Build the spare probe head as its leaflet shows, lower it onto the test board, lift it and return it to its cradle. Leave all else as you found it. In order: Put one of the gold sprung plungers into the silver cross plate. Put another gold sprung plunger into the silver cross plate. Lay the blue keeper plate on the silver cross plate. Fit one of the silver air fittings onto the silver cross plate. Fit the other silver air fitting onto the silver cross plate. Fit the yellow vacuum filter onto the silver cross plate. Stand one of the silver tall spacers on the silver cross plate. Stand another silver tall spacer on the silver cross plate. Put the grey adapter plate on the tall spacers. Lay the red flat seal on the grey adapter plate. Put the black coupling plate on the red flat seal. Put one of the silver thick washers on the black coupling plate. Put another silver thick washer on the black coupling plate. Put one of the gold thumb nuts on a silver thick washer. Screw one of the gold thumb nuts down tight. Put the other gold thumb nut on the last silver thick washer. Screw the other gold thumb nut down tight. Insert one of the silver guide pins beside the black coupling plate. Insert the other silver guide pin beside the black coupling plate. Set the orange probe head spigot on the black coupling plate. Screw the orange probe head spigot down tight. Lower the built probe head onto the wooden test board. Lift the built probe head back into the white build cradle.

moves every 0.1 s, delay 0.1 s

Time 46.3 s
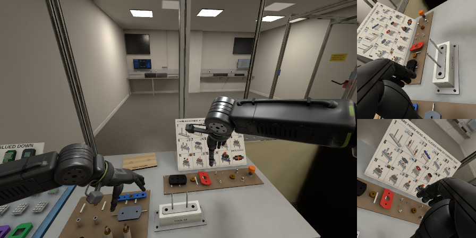C522 R532573354500600500525500597081t513490603i518589604m503590605r489590602l476588586e583522279 L465597331500600499430500429081t513510603i518411604m503410605r489410602l476412586e384557277 E514522

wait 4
L501498498
L501498497
hold
hold
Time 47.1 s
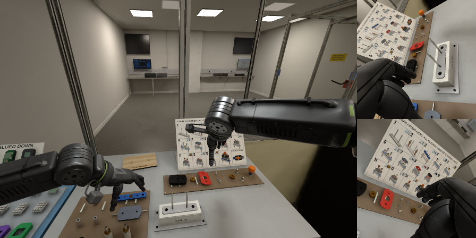C522 R532573354500600500525500597081t513490603i518589604m503590605r489590602l476588586e583522279 L465597331500600499430499429081t513510603i518411604m503410605r489410602l476412586e384557277 E514522

hold
L501499499
R503499498
R510501496498498500500
R522503492495494499500
